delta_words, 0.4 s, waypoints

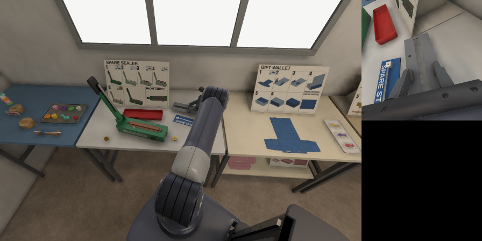R 60 763 751, -76 61 21, 27 0 96, 49. Base. Camera 1551, 0 77 64, 100 0 0

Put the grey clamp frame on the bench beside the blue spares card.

R down 20 away 2 tipright 1 close 11 B500501500
